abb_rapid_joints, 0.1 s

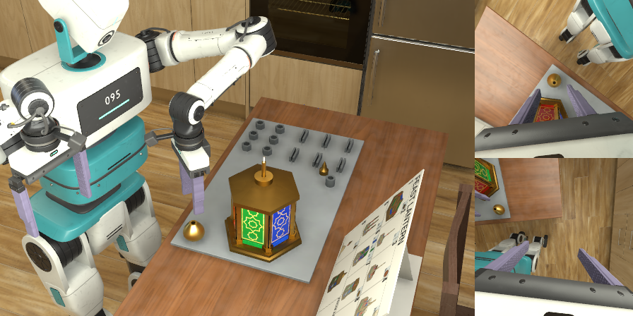R joints 121 71 -77 127 126 -115 66, 274 -291 1167, 0 0 -100, 0 -100 0, 128. L joints 108 17 -99 110 -74 82 -31, 356 18 1014, 0 0 -100, -86 52 1, 68. Torso joints 397. Base. Camera 1096 -835 1997, -46 65 -61, 82 57 -1
T_ROB_R: MoveAbsJ [120.9,70.7,-77.1,127.1,126.4,-115.3,66.0], vmax, fine, tool0;
T_ROB_R: g_MoveTo 128.0;
T_ROB_L: MoveAbsJ [108.1,17.3,-98.6,109.6,-74.3,81.6,-31.4], vmax, fine, tool0;
T_ROB_L: g_MoveTo 67.6;
Set_torso [396.7];
Set_base [0.0,0.0,0.0];

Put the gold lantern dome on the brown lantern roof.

T_ROB_R: MoveAbsJ [120.9,70.7,-77.1,127.1,126.3,-115.3,66.1], vmax, fine, tool0;
T_ROB_L: MoveAbsJ [105.9,16.6,-102.1,110.7,-77.7,77.9,-30.0], vmax, fine, tool0;
Set_base [0.2,0.0,0.0];
